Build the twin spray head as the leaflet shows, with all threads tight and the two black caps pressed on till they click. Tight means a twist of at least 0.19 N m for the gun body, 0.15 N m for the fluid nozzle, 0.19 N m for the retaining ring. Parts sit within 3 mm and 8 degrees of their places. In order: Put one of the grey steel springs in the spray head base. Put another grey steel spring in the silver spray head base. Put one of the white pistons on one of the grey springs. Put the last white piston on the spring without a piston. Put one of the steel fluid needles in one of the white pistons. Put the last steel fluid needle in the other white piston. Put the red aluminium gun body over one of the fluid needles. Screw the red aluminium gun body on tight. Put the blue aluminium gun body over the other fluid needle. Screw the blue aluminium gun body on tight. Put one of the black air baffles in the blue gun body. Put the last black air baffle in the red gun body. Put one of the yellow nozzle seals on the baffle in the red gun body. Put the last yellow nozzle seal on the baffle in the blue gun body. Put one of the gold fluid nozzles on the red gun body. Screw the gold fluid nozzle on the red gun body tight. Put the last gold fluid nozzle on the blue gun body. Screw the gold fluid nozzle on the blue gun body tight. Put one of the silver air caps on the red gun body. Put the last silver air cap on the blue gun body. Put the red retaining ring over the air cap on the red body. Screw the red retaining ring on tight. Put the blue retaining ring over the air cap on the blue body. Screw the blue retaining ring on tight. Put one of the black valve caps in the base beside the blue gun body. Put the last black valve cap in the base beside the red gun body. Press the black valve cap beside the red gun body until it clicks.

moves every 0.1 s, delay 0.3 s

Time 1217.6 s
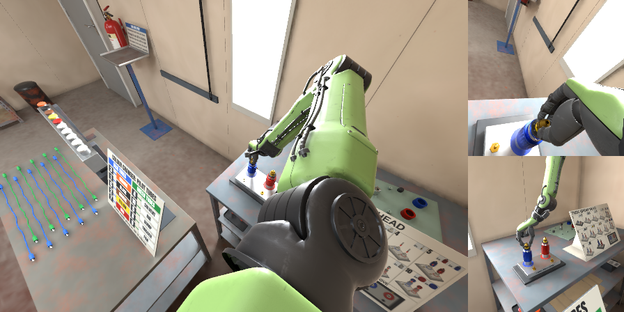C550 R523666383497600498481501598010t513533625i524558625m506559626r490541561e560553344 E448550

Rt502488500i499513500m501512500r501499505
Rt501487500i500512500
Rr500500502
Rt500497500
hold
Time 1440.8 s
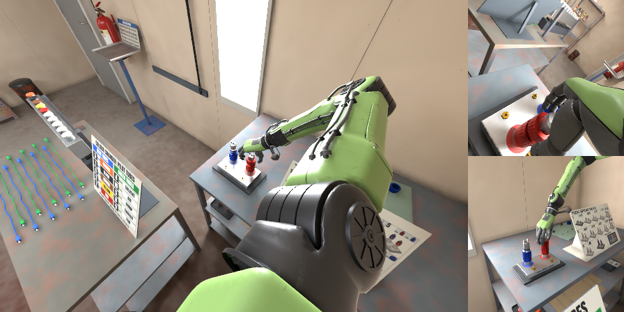C550 R521665381503599511405500533061t515509624i524584626m507584625r490540566e573560336 E448550

Rt500504500i500495500m500495500
Rt500504500i500495500m500495500
R500500499500499500500t500504500i500494500m500495500
Rt500499500i500494500m500495500
Ri500494500m499500500
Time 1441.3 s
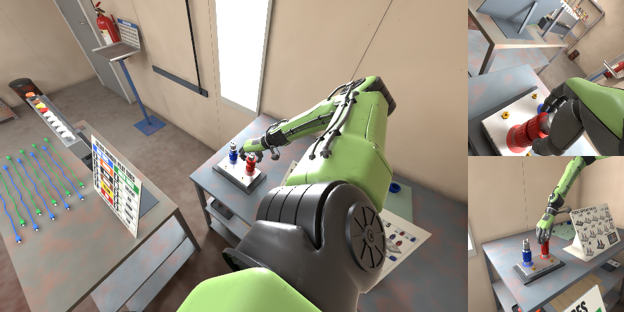C550 R521665381503599511405500533045t515516624i524576626m506576625r490540566e573560336 E448550

R500500500t500503500i500498500m500499500
Rt501509499i500497499m500497499r500500498
Rt501511499i499496499m500495499r500500497
Rt501508499m500496499r500500497
Rt500508499i499494499m500494499r500500497
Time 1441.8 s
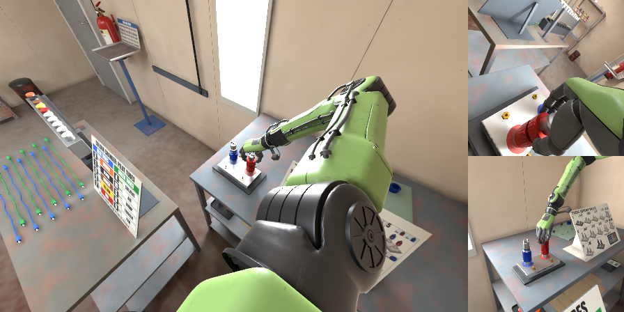C550 R521665381503599511405500532041t515516624i524571626m506573626r490540566e573560336 E448550

R500500500499504500500r500500497
R500501501496510501500t500509499r500500497
R500501501495514502500t501509499r500500497
R501502501495516502500r500501497
R501502501495517502500t502511498i499494498m500494498
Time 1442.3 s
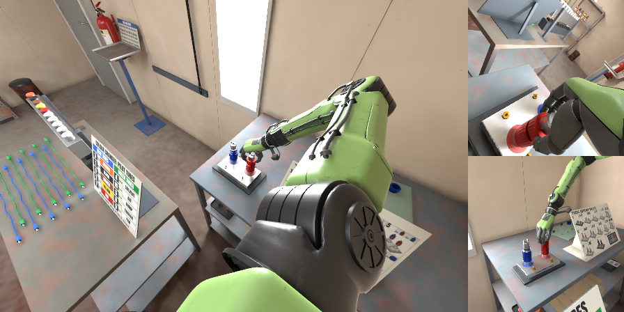C550 R521665381503599510406500533039t515518624i524571626m506573626r490540561e573560336 E448550

R501502500495517502500t502512498r500501498
R501503500496516502500r500501498
R501503500497516501500r500501499
R501503500499516500500r500502499
R501503499501516498500
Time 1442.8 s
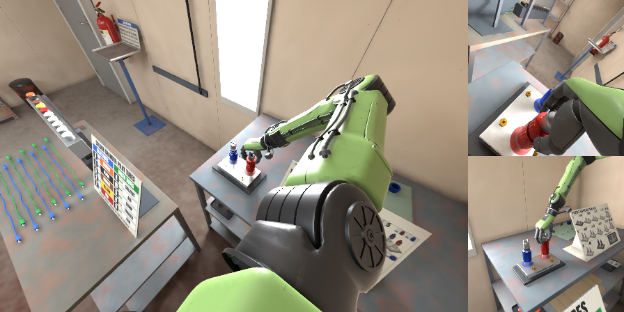C550 R520665382501600500418501558038t514518624i524570625m506572625r490541557e572559337 E448550

R501502499502516498500
R501501499501516499500
R502500499500517501500
R502500499499517502500
R501500499499516502500
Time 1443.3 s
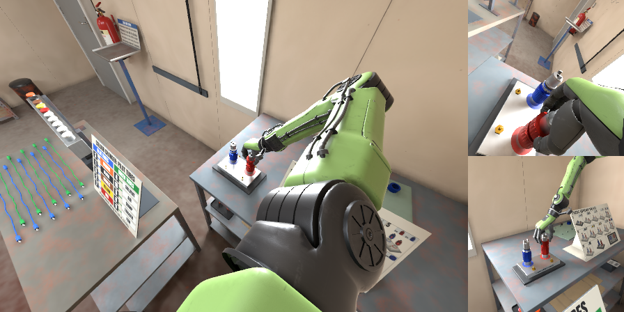C550 R520665382502600500438501578038t514518624i524570625m506572625r490543556e571558338 E448550

R501500499499516500500
R501500499500516500500
R501501499501516502500
R501501499500516505500
R502500498499516507500
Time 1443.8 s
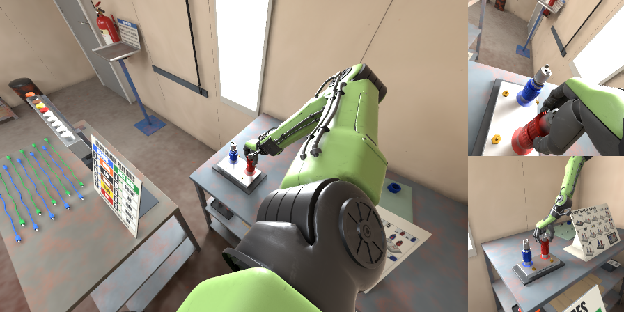C550 R521665382499600499463501593038t515518624i524571625m506573625r490544556e565555341 E448550

R503500499499513506500
R501500499
R501500498500502501500t501505499i500496499m500496499
R501500498t499500500i500501500m500501500
Rt499498500i500501500m500501500
